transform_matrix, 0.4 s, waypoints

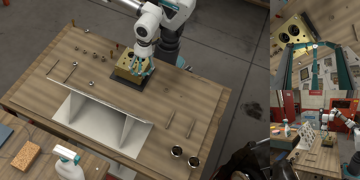R 513 61 125, 0 0 -100, 84 54 0, 19, tips 0 -16 199, 13 8 199, -14 8 199. Base. Camera 1302 418 1250, -51 -24 -83, -51 86 7
matrix: -0.536 0.844 0.004 0.513 0.844 0.536 -0.001 0.061 -0.003 0.003 -1.000 0.125; gripper: 0.019; thumb: 0.000 -0.016 0.199; index: 0.013 0.008 0.199; middle: -0.014 0.008 0.199
base: 0.000 0.000 0.000

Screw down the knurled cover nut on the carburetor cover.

matrix: -0.397 0.918 0.002 0.512 0.918 0.397 -0.001 0.061 -0.002 0.001 -1.000 0.125; gripper: 0.003; thumb: 0.000 0.007 0.190; index: -0.016 -0.009 0.186; middle: 0.015 -0.008 0.186
